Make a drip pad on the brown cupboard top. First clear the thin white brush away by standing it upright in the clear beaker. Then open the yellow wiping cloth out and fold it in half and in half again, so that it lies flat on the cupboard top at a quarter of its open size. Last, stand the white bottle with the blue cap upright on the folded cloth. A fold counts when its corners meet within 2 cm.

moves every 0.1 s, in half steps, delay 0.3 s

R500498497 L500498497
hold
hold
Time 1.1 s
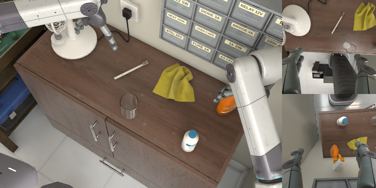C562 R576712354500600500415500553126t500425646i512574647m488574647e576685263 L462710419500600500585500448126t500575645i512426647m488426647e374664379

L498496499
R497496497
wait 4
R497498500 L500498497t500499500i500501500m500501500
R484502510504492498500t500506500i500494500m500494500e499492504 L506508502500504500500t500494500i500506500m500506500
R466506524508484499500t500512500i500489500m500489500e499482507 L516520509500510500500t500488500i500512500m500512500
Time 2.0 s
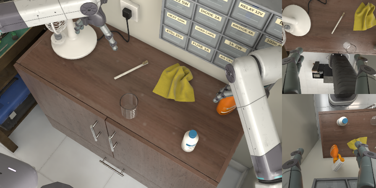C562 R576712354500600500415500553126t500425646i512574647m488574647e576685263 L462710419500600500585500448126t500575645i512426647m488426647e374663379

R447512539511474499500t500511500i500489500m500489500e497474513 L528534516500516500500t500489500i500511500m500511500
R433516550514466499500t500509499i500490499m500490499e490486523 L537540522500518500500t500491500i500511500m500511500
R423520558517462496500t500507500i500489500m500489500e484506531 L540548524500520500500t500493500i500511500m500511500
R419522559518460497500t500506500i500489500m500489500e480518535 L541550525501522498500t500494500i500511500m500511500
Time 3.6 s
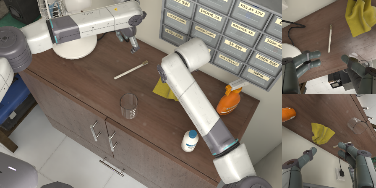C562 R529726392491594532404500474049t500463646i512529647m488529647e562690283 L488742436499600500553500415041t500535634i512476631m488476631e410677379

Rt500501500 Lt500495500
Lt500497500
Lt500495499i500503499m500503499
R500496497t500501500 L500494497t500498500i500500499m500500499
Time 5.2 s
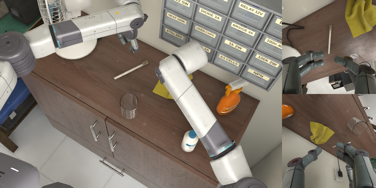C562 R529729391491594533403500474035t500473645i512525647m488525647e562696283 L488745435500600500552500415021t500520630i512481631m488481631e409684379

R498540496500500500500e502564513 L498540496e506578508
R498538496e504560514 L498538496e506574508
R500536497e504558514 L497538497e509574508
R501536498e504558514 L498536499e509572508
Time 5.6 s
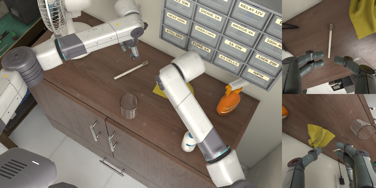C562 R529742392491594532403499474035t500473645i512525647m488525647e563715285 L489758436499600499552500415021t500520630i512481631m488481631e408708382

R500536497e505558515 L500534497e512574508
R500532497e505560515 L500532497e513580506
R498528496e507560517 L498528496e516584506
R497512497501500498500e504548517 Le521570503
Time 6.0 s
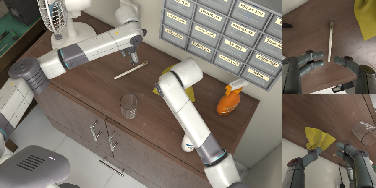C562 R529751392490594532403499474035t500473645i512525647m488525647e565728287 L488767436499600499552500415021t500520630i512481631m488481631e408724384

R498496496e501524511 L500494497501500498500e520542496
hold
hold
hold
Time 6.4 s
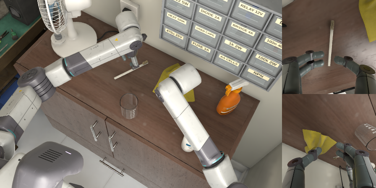C562 R529756392491594533403500474035t500473645i512525647m488525647e566738289 L488772436500600499552500415021t500520630i512481631m488481631e410739384

R500504500
L504508501
L513522506
L525536511
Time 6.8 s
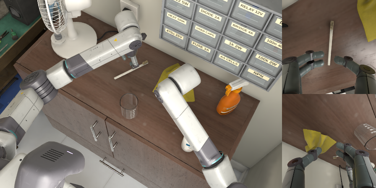C562 R529755391491594533403500474035t500473645i512525647m488525647e566737289 L488771436500600500552500415021t500520630i512481631m488481631e410739384

L531544513502502501500
L535546515
L532548515
L525540511
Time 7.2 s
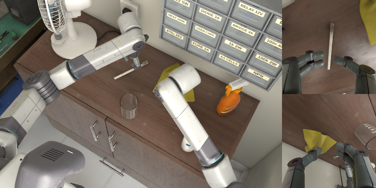C562 R529755392491594533403500474035t500473645i512525647m488525647e566737289 L492777438500600499552500415021t500520630i512481631m488481631e416739383

L513530506
L504520501
L500518497
L498516496
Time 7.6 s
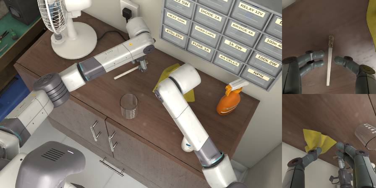C562 R529755392491594533403500474035t500473645i512525647m488525647e566737289 L498786441499600500552500414021t500520630i512481631m488481631e423738381

L498514496
hold
Lt500501501
hold
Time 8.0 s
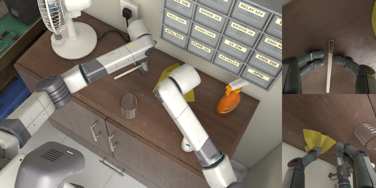C562 R529755391491594533403500474035t500473645i512525647m488525647e566737289 L498788441500600501552501414021t500520629i512481630m488481630e424739380

Lt500497501i500503501m500503501
Lt500496501i500504501m500504501
Li500504501m500504501
Lt500497501i500504501m500504501
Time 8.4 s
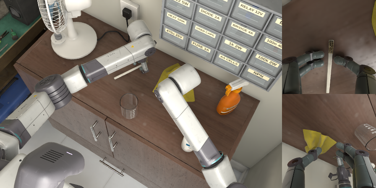C562 R529755391491594533403500474035t500473645i512525647m488525647e566737289 L498789441500600501552501414021t500520629i512481630m488481630e424739380

Li500504501m500504501
Lt500498501i500504501m500504501
Lt500497501i500504501m500504501
Lt500497501i500504501m500504501
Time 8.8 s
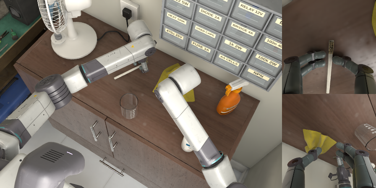C562 R529755391491594533403500474035t500473645i512525647m488525647e566737289 L499789441500600501552501414013t500516629i512486630m488486630e424739380

Lt500497501i500504501m500504501
Lt500501500i500500501m500499500
Lt500499499i500501499m500501499
hold
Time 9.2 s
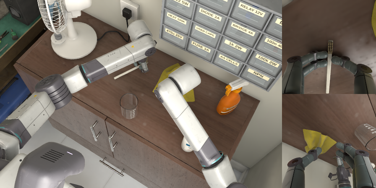C562 R529755391491594533403500474035t500473645i512525647m488525647e566737289 L499789441500600501552501414006t500513629i512490630m488490630e424739380

Lt500498500
hold
hold
L497502495
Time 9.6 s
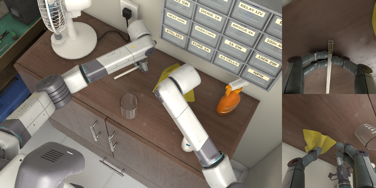C562 R529755391491594533403500474035t500473645i512525647m488525647e566737289 L499789442500600501552501414006t500513628i512490629m488490629e424739380

L497494495
L497484495
L498476496i500502500m500502500
L498474496i500502500m500502500
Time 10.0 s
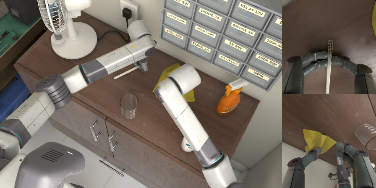C562 R529755392491594533403500474035t500473645i512525647m488525647e566737289 L499789441500600501552501414006t500513628i512490629m488490629e424739380

L497472495498502499500t500498500i500502500
L498464490498506496500t500498499m500502499
L499452486499508492500t500497499i500503499
L497428476499514486500m500503499e471490512
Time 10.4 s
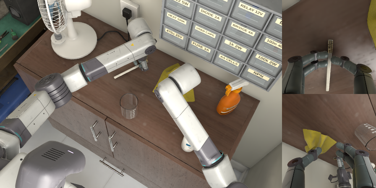C562 R529755392491594533403500474035t500473645i512525647m488525647e566737289 L499785441500600500551500414005t500512629i512491630m488491630e423738381

L496406465497520479500e460490516
L497394455497526473500
L496400449495530469500
L496400441495536464500e443492514
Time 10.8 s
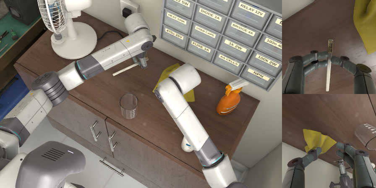C562 R529755392491594533403500474035t500473645i512525647m488525647e566737289 L499773438507600499544496410004t500512629i512491630m488491630e416737383

L497406434494538461500e439492513
L496408428494540458500e452500506
L498410426494542458500
L499410428494542458500
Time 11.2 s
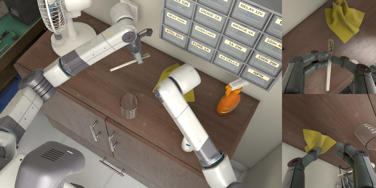C562 R529755392491594533403500474035t500473645i512525647m488525647e566737289 L499752426530595493520486403004t500513630i512491630m488491630e403736386

L501420426494542458500
L500444418493544457500
L500472412493544457500
L499492406494544455500
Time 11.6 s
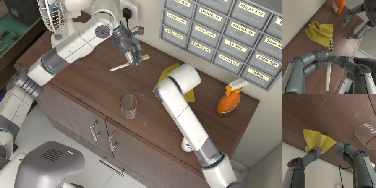C562 R529755392491594533403500474035t500473645i512525647m488525647e566737289 L499733411553582478486483402004t500513630i512491630m488491630e397739385

L501504408493540457500
L502506419493536462500
L502504433495530469500
L502504449498524477500
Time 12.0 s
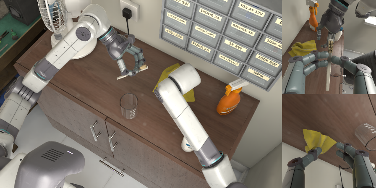C562 R529755392491594533403500474035t500473645i512525647m488525647e566737289 L499728393565562457453489413004t500513630i512491630m488491630e392751379

L500502466498516485500
L499500480
L499498492
L500496497500500500500
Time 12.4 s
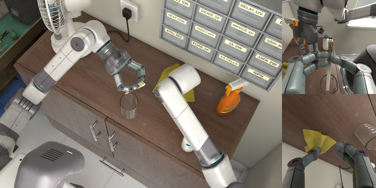C562 R529755392491594533403500474035t500473645i512525647m488525647e566737289 L499729380567548442435499424004t500513630i512491630m488491630e392758374

hold
L498502499
L498520499
L496542499
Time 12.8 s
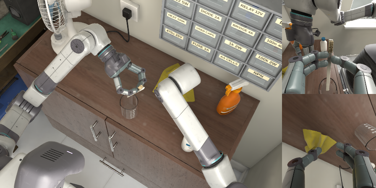C562 R529755392491594533403500474035t500473645i512525647m488525647e566737289 L499729378566545441434499425004t500513630i512491630m488491630e392759374

L494558500
L494564500
L494568500
L493566502
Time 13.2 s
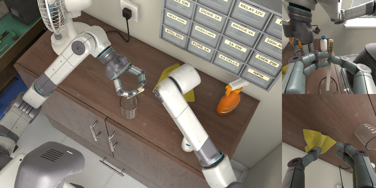C562 R529755392491594533403500474035t500473645i512525647m488525647e566737289 L499735379566546441434499425004t500513630i512491630m488491630e390762371

L494558500
L496548499
L498536499
L498530499
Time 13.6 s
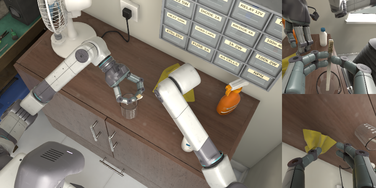C562 R529755392491594533403500474035t500473645i512525647m488525647e566737289 L498750379566545441434499425004t500513630i512491630m488491630e385766367

L500526497
L500524497t500496497i500502499m500502499
L500514497
hold
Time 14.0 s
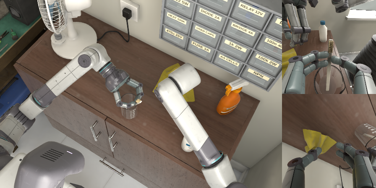C562 R529755392491594533403500474035t500473645i512525647m488525647e566737289 L497758380566545441434499425004t500513630i512491630m488491630e384768365

hold
Lt500498499i500501500m500501500
Lt500500501i500501500m500501500
Lt500501500i500499500m500499500
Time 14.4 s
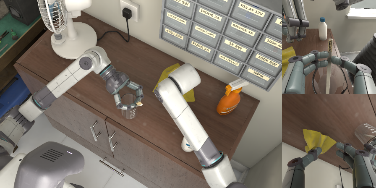C562 R529755392491594533403500474035t500473645i512525647m488525647e566737289 L497760380566545441434499425004t500512629i512491631m488491630e383769364

Lt500502500i500498500m500498500
Lt500503500i500497500m500497500
Lt500504500i500496500m500496500
Lt500508500i500490500m500491500
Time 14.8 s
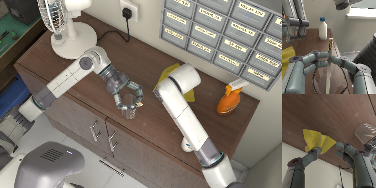C562 R529755392491594533403500474035t500473645i512525647m488525647e566737289 L497761380566546441434499425005t500513629i512491631m488491630e383769364

Lt500509501i500489500m500489501
Lt500507500m500491500
Lt500503500m500495500
hold
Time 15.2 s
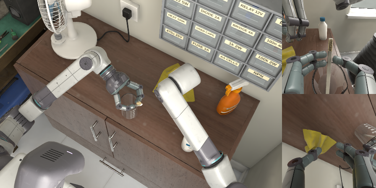C562 R529755392491594533403500474035t500473645i512525647m488525647e566737289 L497761380566546441434499425018t500519630i512484631m488484630e383769364

hold
hold
hold
L492488506
